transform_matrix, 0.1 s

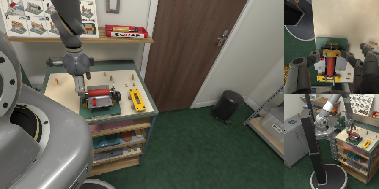R 404 227 937, 0 0 -100, 72 69 0, 50, tips 0 -38 176, 30 95 176, 0 35 178, -30 95 176. Base. Camera 65 -191 1374, 70 26 -66, 45 -88 13
matrix: -0.695 0.719 -0.004 0.404 0.719 0.695 0.001 0.227 0.003 -0.002 -1.000 0.937; gripper: 0.050; thumb: 0.000 -0.038 0.176; index: 0.030 0.095 0.176; middle: 0.000 0.035 0.178; ring: -0.030 0.095 0.176
base: 0.000 0.000 0.000

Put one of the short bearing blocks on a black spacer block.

matrix: -0.695 0.719 -0.001 0.404 0.719 0.695 0.003 0.227 0.003 0.001 -1.000 0.924; gripper: 0.035; thumb: 0.000 -0.023 0.173; middle: 0.000 0.012 0.172
